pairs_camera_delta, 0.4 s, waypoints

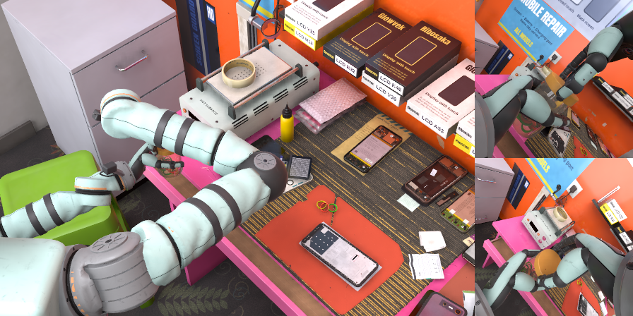R -153 -35 1441, 5 64 77, 62 -62 48, 50, tips 13 8 104, 18 71 105, 3 71 105. L -124 -10 1468, 99 1 -10, -7 75 -65, 31, tips 12 -10 106, 17 -56 104, 3 -49 105. Camera 1262, -6 -63 -77

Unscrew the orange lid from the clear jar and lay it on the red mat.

R: position x=-1 y=+0 z=+1 rotation rx=-0.6 ry=-7.0 rz=-8.5 grip=-16 thumb thumb_x=+3 thumb_y=+41 thumb_z=-12 index index_x=-1 index_y=-28 index_z=-6 middle middle_x=+1 middle_y=-16 middle_z=-3 | L: position x=+0 y=+0 z=+0 rotation rx=+0.1 ry=-0.1 rz=+0.1 grip=-16 thumb thumb_x=+2 thumb_y=-28 thumb_z=-3 index index_x=+0 index_y=+17 index_z=-5 middle middle_x=+1 middle_y=+10 middle_z=-4
